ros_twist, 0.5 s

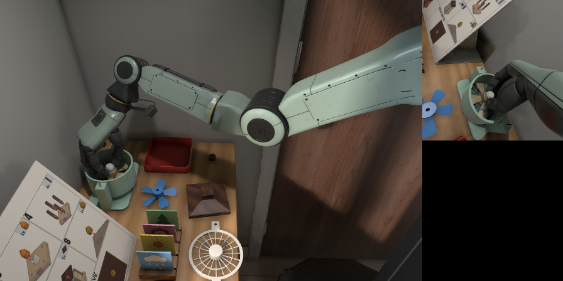R 765 -168 834, 0 -1 -100, 78 63 -1, 14, tips 17 38 149, 31 72 151, 9 71 150, -14 51 69. Base. Camera 468 411 1426, 3 -76 -65, -100 -4 0

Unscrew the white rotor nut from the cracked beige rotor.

twist: {linear: {x: 0.000, y: 0.001, z: 0.000}, angular: {x: 0.00, y: 0.00, z: -0.18}}
gripper: {position: 0.012}
thumb: {thumb_x: -0.005, thumb_y: -0.011, thumb_z: 0.003}
index: {index_x: 0.002, index_y: 0.013, index_z: 0.004}
middle: {middle_x: 0.000, middle_y: 0.004, middle_z: 0.002}
ring: {ring_x: 0.000, ring_y: 0.000, ring_z: 0.000}
cmd_vel: {linear: {x: 0.000, y: 0.000}, angular: {z: 0.000}}
